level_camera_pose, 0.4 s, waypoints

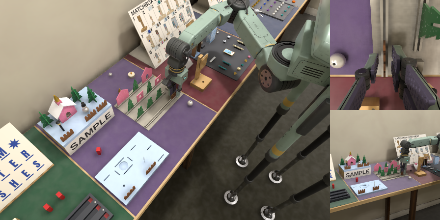R 49 785 658, 0 100 0, -78 0 62, 20. Base. Camera 827, 0 82 58, 100 0 0
R512696414500600500422500562020 B500500500

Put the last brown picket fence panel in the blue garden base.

R512697415500600500422500562000
